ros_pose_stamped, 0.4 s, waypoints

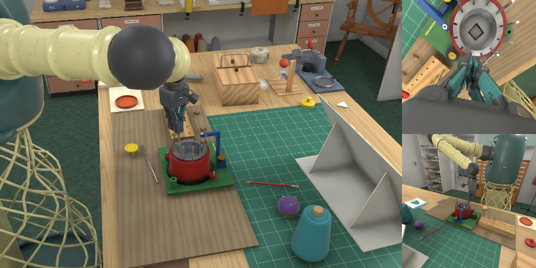R 558 -244 171, 0 0 -100, -94 -35 0, 2. Base. Camera 218 -1276 919, 31 75 -58, 92 -38 0
pose: {position: {x: 0.5579, y: -0.2437, z: 0.1713}, orientation: {x: 0.821, y: -0.571, z: 0.001, w: 0.001}}
gripper: {position: 0.0018}
base: {forward: 0.0000, left: 0.0000, turn_left: 0.000}

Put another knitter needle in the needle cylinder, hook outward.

pose: {position: {x: 0.5583, y: -0.2439, z: 0.1591}, orientation: {x: 0.821, y: -0.571, z: 0.001, w: 0.001}}
gripper: {position: 0.0000}
base: {forward: 0.0000, left: 0.0001, turn_left: 0.000}
